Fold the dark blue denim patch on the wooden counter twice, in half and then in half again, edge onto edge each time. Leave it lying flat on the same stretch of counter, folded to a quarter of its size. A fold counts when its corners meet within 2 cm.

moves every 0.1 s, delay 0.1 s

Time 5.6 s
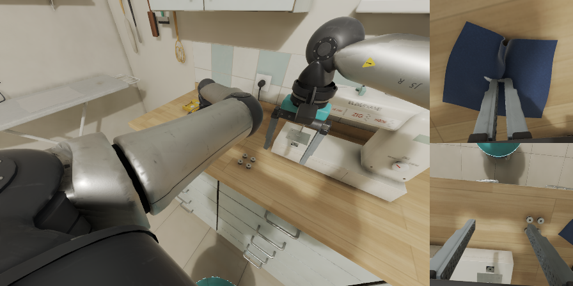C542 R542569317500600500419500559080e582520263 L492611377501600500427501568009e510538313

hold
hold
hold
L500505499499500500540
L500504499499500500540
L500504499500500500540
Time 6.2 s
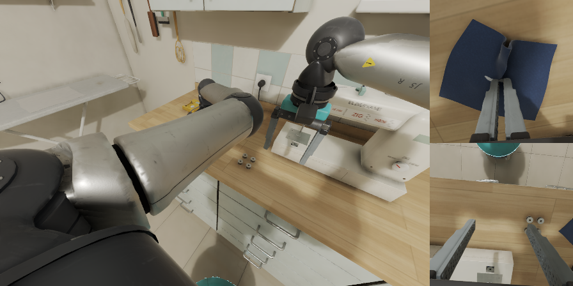C542 R542569317500600500419500559080e582520263 L492611377500600500427500568016e510538313

hold
hold
hold
hold
hold
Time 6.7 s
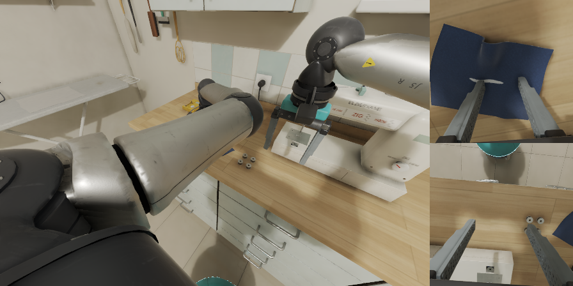C542 R542569317500600500419500559080e582520263 L492611377501600500427500568052e510538313

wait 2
L500496500
L501492498
L503486495
L505484492
L504489494
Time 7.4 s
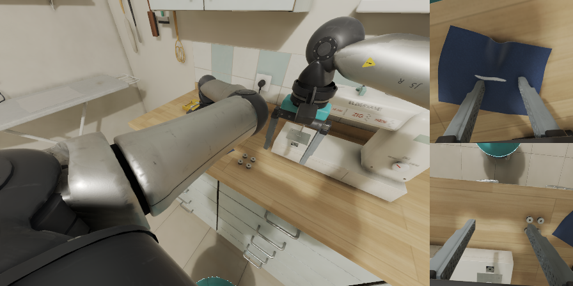C542 R542569317500600500419500559080e582520263 L493606375500600500427500568052e513535311

hold
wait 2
L500500500
hold
L500501500500505500504
L502503498500516500500
